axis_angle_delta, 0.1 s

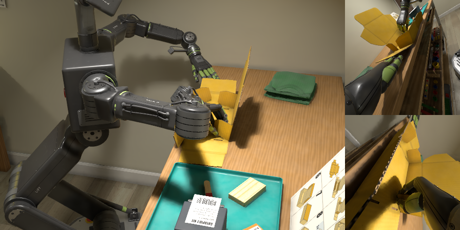R 449 -105 863, 44 -30 -85, 59 81 1, 0, tips 19 40 124, 26 53 125, 4 50 124, -12 48 120, -27 49 109. L 486 324 835, 8 -21 -97, -24 94 -23, 29, tips 55 -104 75, 26 -143 97, 4 -153 101, -17 -144 97, -40 -121 88. Base. Camera 67 -1422 1732, 14 85 -50, 98 -17 -2

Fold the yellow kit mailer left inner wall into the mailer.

right position: -0.6 0.0 -1.2; rotation: -0.23 0.93 0.29 1.7; thumb: -0.1 2.9 -1.4; index: -0.6 -1.7 -0.8; middle: 0.0 -0.5 -0.4; ring: 0.0 -0.1 -0.1; little: 0.0 0.0 0.0
left position: 0.9 -0.1 1.2; rotation: 0.16 -0.04 -0.99 3.8; gripper: 2.9; thumb: 0.0 0.0 0.0; index: 0.0 -0.1 0.0; middle: 0.0 0.0 0.0; ring: -0.1 0.0 0.0; little: -0.1 -0.2 -0.3
